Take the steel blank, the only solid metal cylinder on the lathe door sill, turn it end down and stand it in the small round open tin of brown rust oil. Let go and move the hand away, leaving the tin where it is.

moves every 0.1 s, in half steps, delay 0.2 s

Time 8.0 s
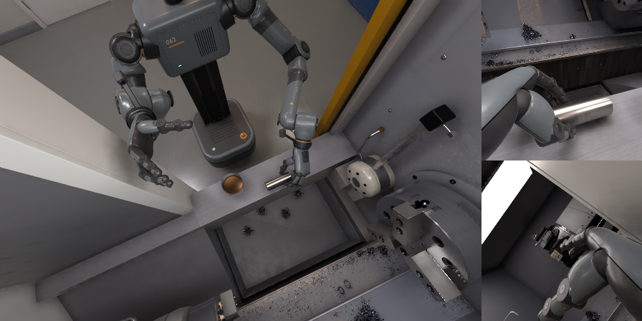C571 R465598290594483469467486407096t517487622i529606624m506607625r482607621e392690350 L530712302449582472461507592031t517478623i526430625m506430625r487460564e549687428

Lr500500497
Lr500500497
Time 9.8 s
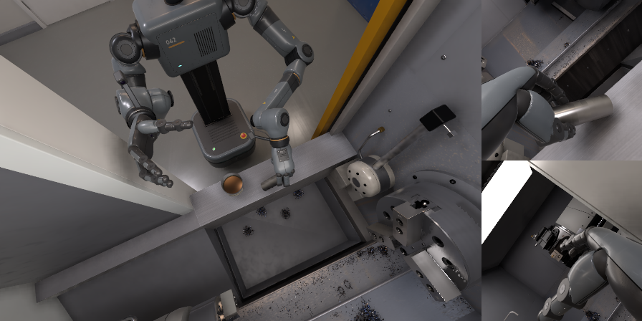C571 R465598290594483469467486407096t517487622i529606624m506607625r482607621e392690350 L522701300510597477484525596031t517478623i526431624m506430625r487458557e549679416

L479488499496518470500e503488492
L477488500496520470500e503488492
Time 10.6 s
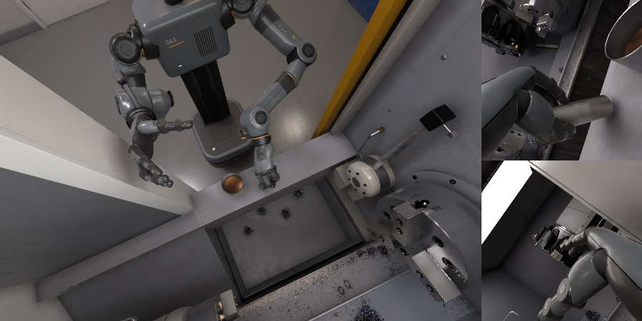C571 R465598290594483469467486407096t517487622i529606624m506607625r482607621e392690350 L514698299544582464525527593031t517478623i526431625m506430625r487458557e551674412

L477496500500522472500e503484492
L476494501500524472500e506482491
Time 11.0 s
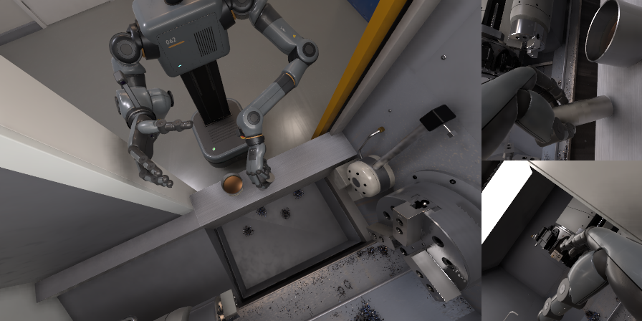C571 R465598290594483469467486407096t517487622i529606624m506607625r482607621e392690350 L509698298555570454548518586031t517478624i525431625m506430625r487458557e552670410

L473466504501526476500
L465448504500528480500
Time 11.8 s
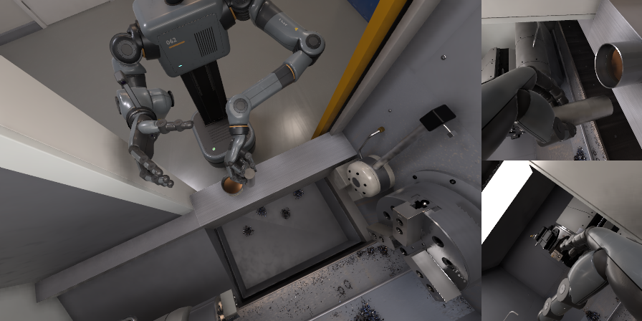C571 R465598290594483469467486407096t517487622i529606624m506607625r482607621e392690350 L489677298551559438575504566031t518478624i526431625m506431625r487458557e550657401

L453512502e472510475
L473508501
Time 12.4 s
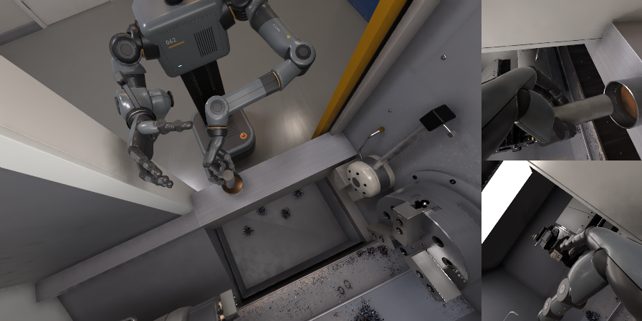C571 R465598290594483469467486407096t517487622i529606624m506607625r482607621e392690350 L478680298551559438575505566031t518478624i526431625m506431625r487458557e544659395

hold
hold
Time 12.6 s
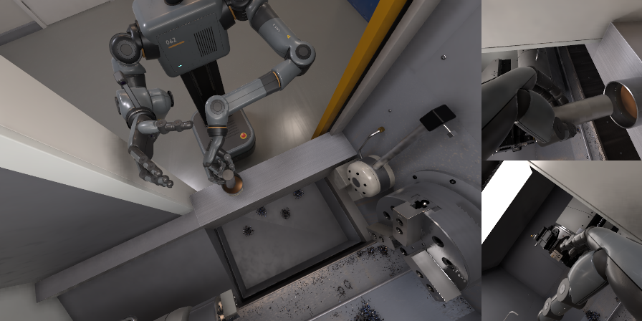C571 R465598290594483469467486407096t517487622i529606624m506607625r482607621e392690350 L478680298551560438575505566031t518478624i526431625m506431625r487458557e544659395

hold
L499494504
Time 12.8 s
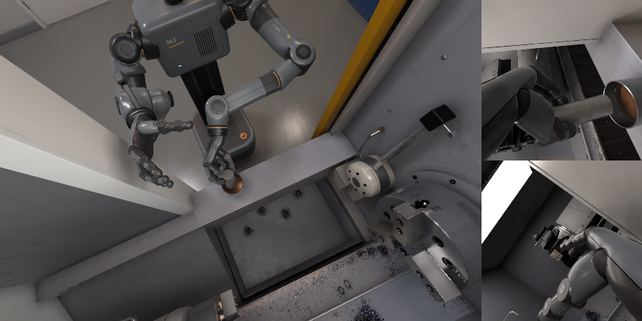C571 R465598290594483469467486407096t517487622i529606624m506607625r482607621e392690350 L478680298551560438575505566031t518478624i526431625m506431625r487458557e544659395

Lt500471491m500514495r500499500
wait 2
L497508503504500496500
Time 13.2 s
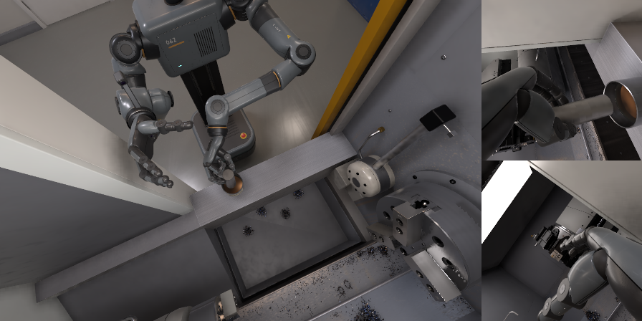C571 R465598290594483469467486407096t517487622i529606624m506607625r482607621e392690350 L478680298551560438575505566031t518478624i526431625m506431625r486457557e544659395

L494524503508500491500
L494536503506500491500
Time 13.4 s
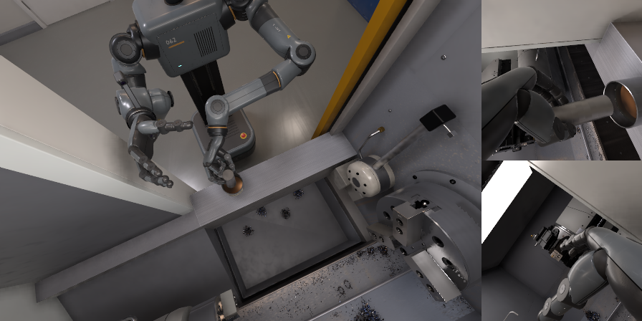C571 R465598290594483469467486407096t517487622i529606624m506607625r482607621e392690350 L478681298551560439575503566031t517478624i525431625m506430625r486457557e544659395

L497542503
L500542503501500499500
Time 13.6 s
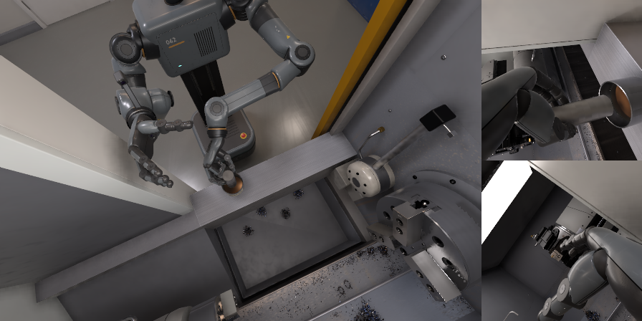C571 R465598290594483469467486407096t517487622i529606624m506607625r482607621e392690350 L477685298554560440575499566031t517478624i526431625m506430625r486457557e543660394

L500536503
L497528503
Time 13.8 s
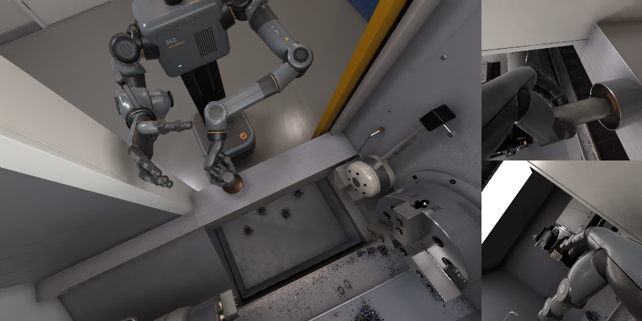C571 R464598290594483469467486407096t517487622i529606624m506607625r482607621e392690350 L477690298554560441575498566031t517478624i526431625m506430625r486457557e542663395

L497522503
L497514503
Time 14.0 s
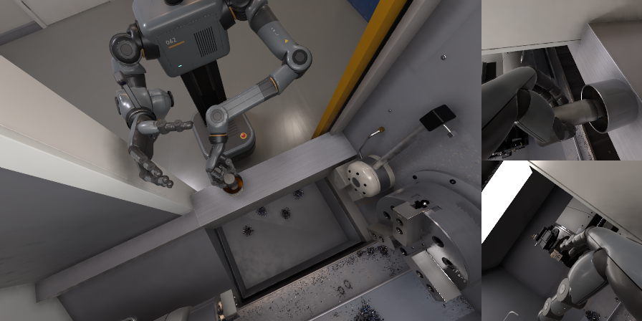C571 R465598290594483469467486407096t517487622i529606624m506607625r482607621e392690350 L478694298554560441575498566031t517478624i526431625m506430625r486457557e542664395

L499508504
L500500503
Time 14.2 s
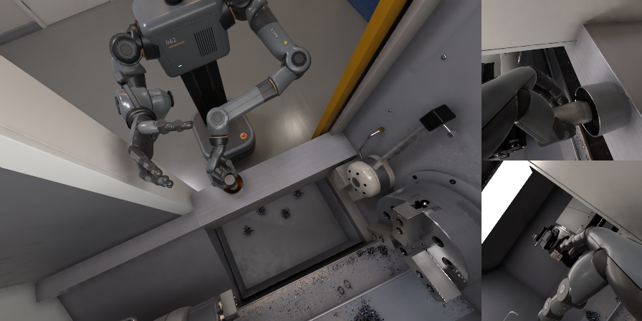C571 R465598290594483469467486407096t517487622i529606624m506607625r482607621e392690350 L477697298554560441575498566031t517478624i526431625m506430625r486457557e541666395

hold
hold
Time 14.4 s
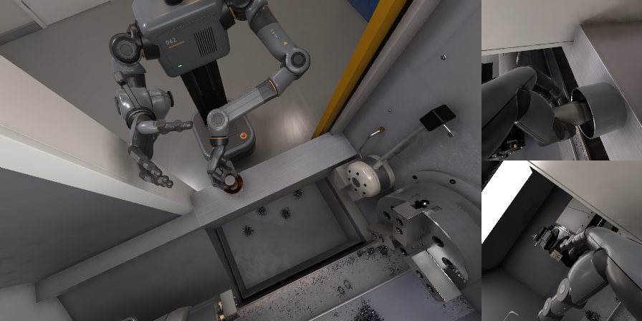C571 R465598290594483469467486407096t517487622i529606624m506607625r482607621e392690350 L477697298554560441575498566031t517478624i526431625m506430625r486457557e541666396

hold
L499500501t500485496i500508498m500508497
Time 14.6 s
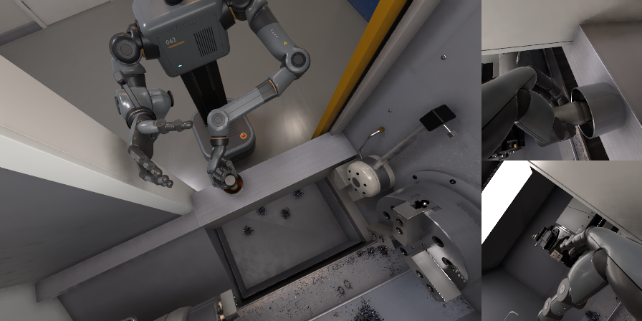C571 R465598290594483469467486407096t517487622i529606624m506607625r482607621e392690350 L478697298554560441575498566031t517478624i526431625m506430625r486457557e541666396

Lt501500500i500501500m500501500
Lt500501500i500499500m500499500
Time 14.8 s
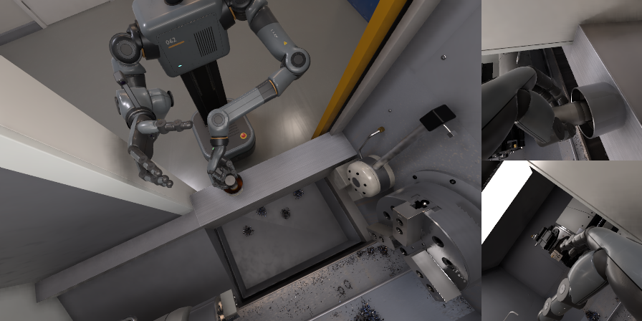C571 R465598290594483469467486407096t517487622i529606624m506607625r482607621e392690350 L478697298554560441575498566031t517478624i526431625m506430625r486457557e541666396

Lt500501500i500498500m500498500
Lt499501500i500497500m500497500
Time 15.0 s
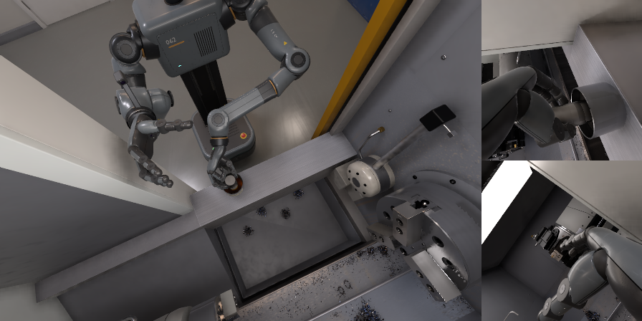C571 R465598290594483469467486407096t517487622i529606624m506607625r482607621e392690350 L477697298554560441575498566034t518481624i526431625m506430625r486457557e541666396

Lt499501500i500497500m500497500
Lt499506500i501492500m500492500r500501504
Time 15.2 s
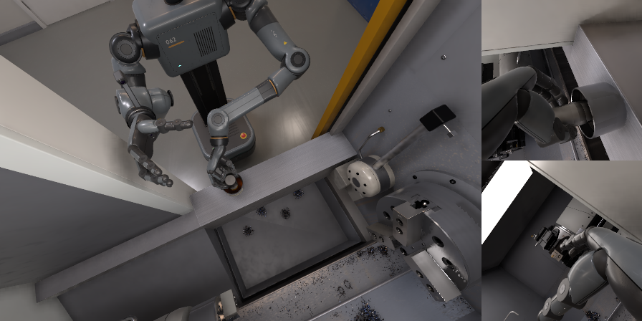C571 R465598290594483469467486407096t517487622i529606624m506607625r482607621e392690350 L477697298554560441575498566036t518481624i526429625m506429625r486457557e541666396

Lt500511500i501488500m500488500r500501505
Lt500509500i501489500r500501505
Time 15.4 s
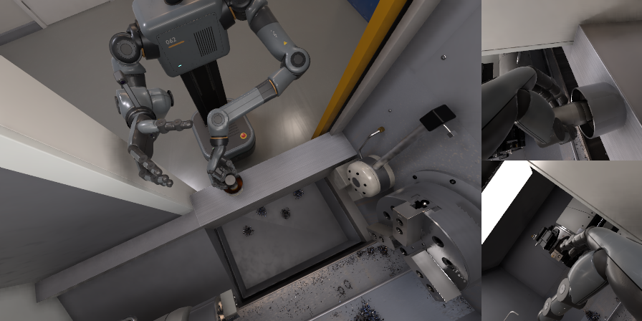C571 R465598290594483469467486407096t517487622i529606624m506607625r482607621e392690350 L477697298554560441575498566041t517483624i526426625m506425625r486457558e541666396

Lr500501505
Lt500501500i500498500r500501504
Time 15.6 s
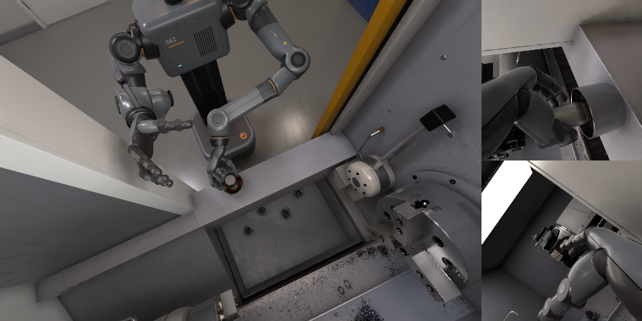C571 R465598290594483469467486407096t517487622i529606624m506607625r482607621e392690350 L477697298554560441575498566054t517489624i527419625m506418625r487458561e541666396

Lr500501503
L500492503r500501502
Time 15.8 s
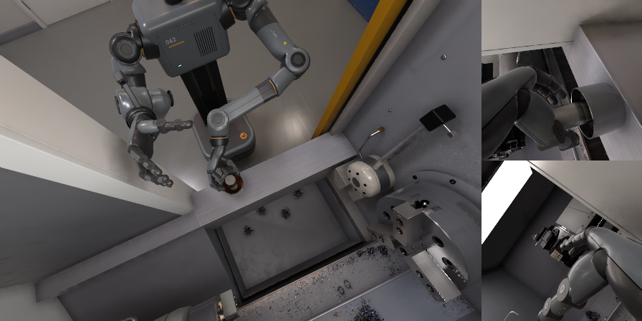C571 R465598290594483469467486407096t517487622i529606624m506607625r482607621e392690350 L477697298554560441575498566060t517492624i527415625m506415625r487459564e541666396

L496480507
L493464513
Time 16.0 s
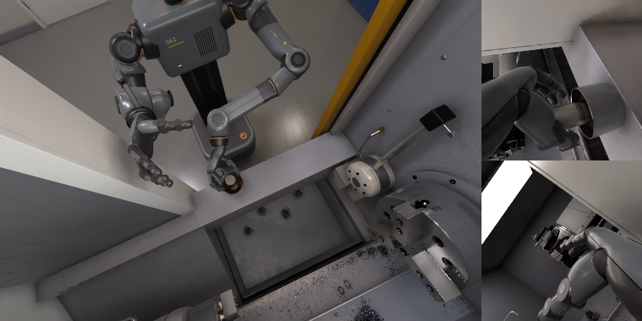C571 R465598290594483469467486407096t517487622i529606624m506607625r482607621e392690350 L477697298554560441575498566060t517492624i527415625m506415625r487460566e541666396

L492450520e508472494
L492438525503500503500
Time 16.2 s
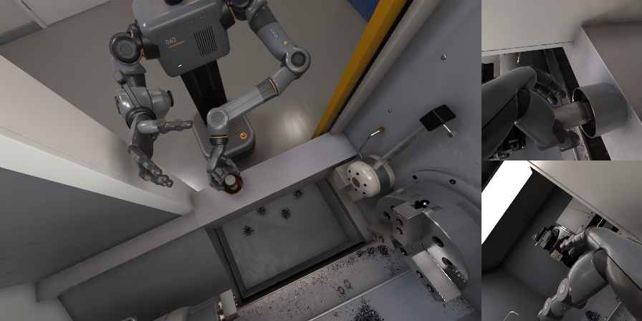C571 R465598290594483469467486407096t517487622i529606624m506607625r482607621e392690350 L477695299554560441575498566060t517492624i527415625m506415625r487460566e542665395

L493428533507500507500
L496424538511500511500
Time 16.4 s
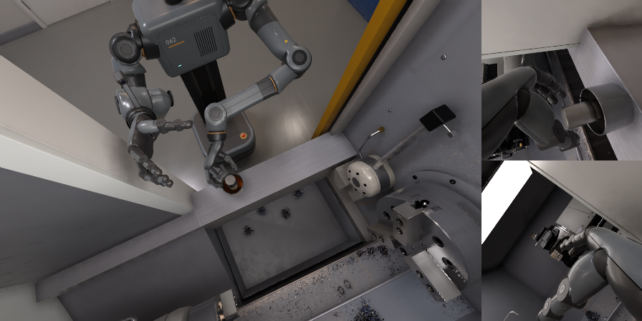C571 R464598290594483469467486407096t517487622i529606624m506607625r482607621e392690350 L476689301554560441575498566060t517492624i527415625m506415625r487460566e543661395

L500422542516500513500
L502430541516500513500
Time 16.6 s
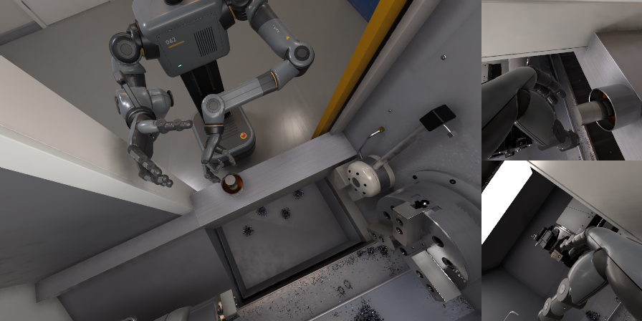C571 R464598290594483469467486407096t517487622i529606624m506607625r482607621e392690350 L475681305551564442575498566060t517492624i527415625m506415625r487460566e545657395

L503440537513500510500
L504454530509498506500
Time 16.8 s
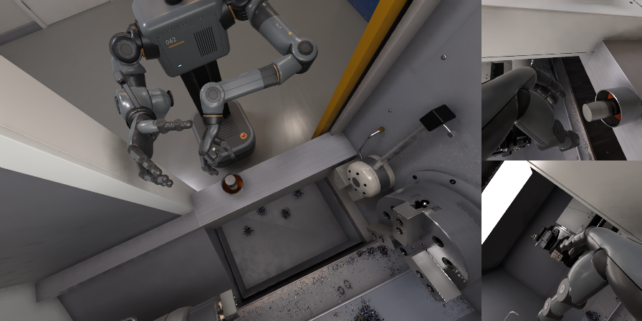C571 R465598290594483469467486407096t517487622i529606624m506607625r482607621e392690350 L475672310548569446576498565060t517492624i527415625m506415625r487460566e547654396

L503466523504498504500
L501478516
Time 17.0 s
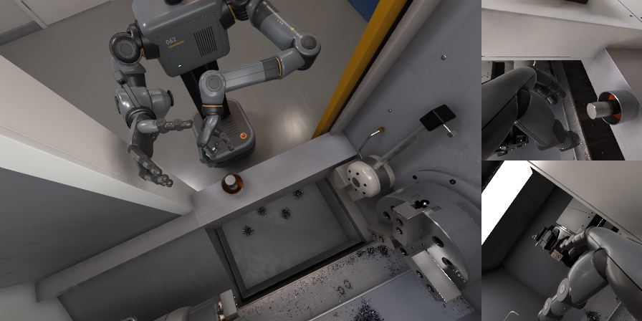C571 R465598290594483469467486407096t517487622i529606624m506607625r482607621e392690350 L475666315545573450576498566060t517492624i527415625m506415625r487460566e548651396

hold
hold
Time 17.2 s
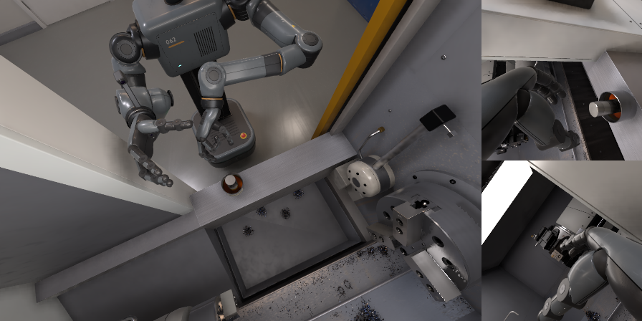C571 R465598290594483469467486407096t517487622i529606624m506607625r482607621e392690350 L476663316545574450575499566060t517492624i527415625m506415625r487460566e548650397

hold
L500500500
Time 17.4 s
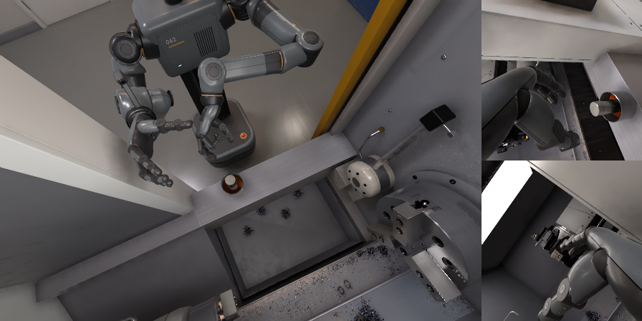C571 R465598290594483469467486407096t517487622i529606624m506607625r482607621e392690350 L476663317545574450575499566060t517492624i527415625m506415625r487460566e548650397

hold
L501500499
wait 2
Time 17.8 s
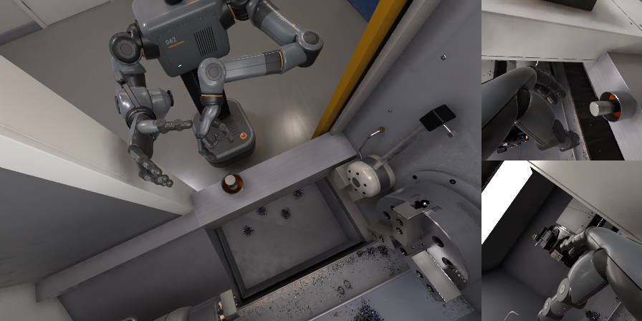C571 R465598290594483469467486407096t517487622i529606624m506607625r482607621e392690350 L476663316545574450575499566060t517492624i527415625m506415625r487460566e548650397

hold
hold
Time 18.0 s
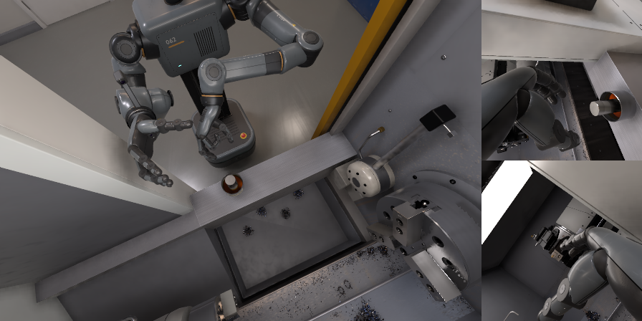C571 R465598290594483469467486407096t517487622i529606624m506607625r482607621e392690350 L476663316545574450575499566060t517492624i527415625m506415625r487460566e548650397

hold
hold
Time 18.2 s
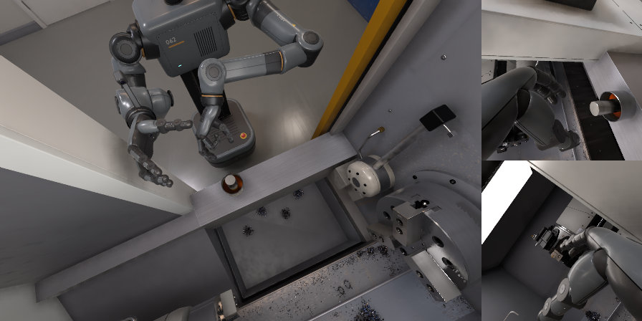C571 R465598290594483469467486407096t517487622i529606624m506607625r482607621e392690350 L476663316545574450575499566060t517492624i527415625m506415625r487460566e548650397

hold
hold
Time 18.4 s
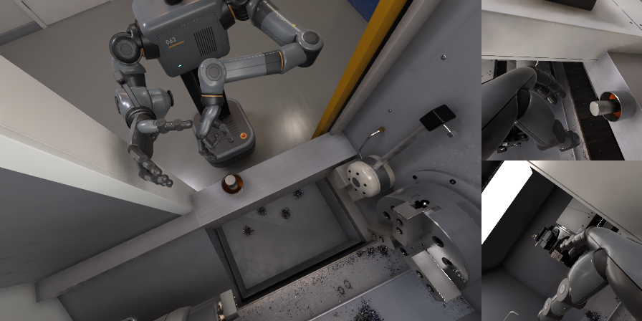C571 R465598290594483469467486407096t517487622i529606624m506607625r482607621e392690350 L476663316545574450575499566060t517492624i527415625m506415625r487460566e548650397

hold
hold
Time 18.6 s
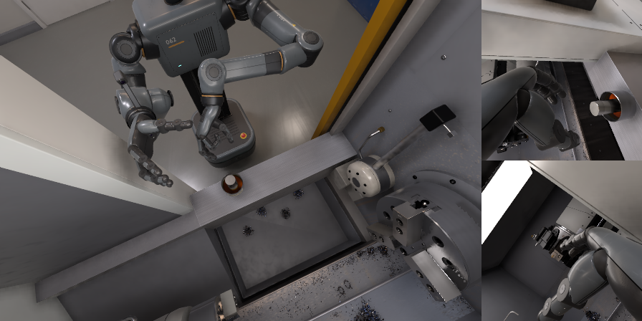C571 R465598290594483469467486407096t517487622i529606624m506607625r482607621e392690350 L476663316545574450575499566060t517492624i527415625m506415625r487460566e548650397

done
